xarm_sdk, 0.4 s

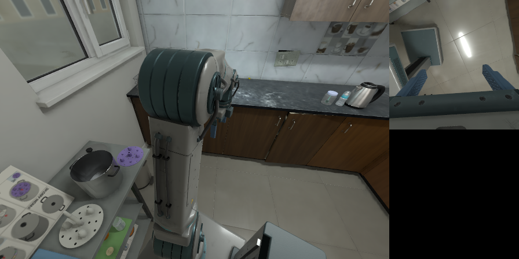R 123 -416 361, 0 0 -100, 0 -100 0, 110. Base. Head -60 42. Camera -39 77 796, 38 -65 -66, -87 -50 0
arm.set_servo_cartesian([122.9, -416.0, 360.6, -180.0, -0.3, -0.1])
arm.set_gripper_position(850)
base.move(0.0, 0.0, 0.0)
head.move(-59.9, 41.6)

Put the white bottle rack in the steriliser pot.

arm.set_servo_cartesian([127.3, -415.8, 360.5, -180.0, 0.0, 0.0])
base.move(71.9, 6.8, 11.2)
